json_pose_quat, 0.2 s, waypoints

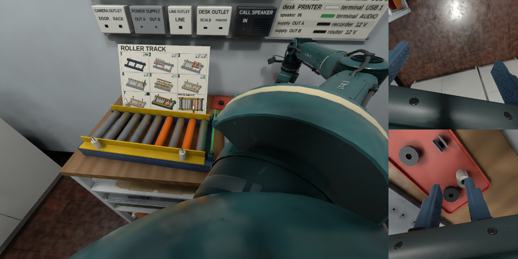R 96 -805 81, 4 -5 -100, -4 -100 5, 31. L 433 341 256, 0 0 -100, 0 100 0, 110. Base. Head -56 45. Camera 75 -67 457, 40 -58 -71, -83 -56 0
{"right": {"position": [0.096, -0.805, 0.081], "rotation": [0.026, 0.999, -0.019, 0.019], "gripper": 0.031}, "left": {"position": [0.433, 0.341, 0.256], "rotation": [0.000, 0.001, 1.000, -0.001], "gripper": 0.110}, "base": [0.000, 0.000, 0.000], "head": [-0.971, 0.786]}

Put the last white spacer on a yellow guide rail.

{"right": {"position": [0.087, -0.821, 0.077], "rotation": [0.046, 0.999, -0.006, 0.028]}, "left": {"position": [0.433, 0.340, 0.257]}, "head": [-0.968, 0.786]}
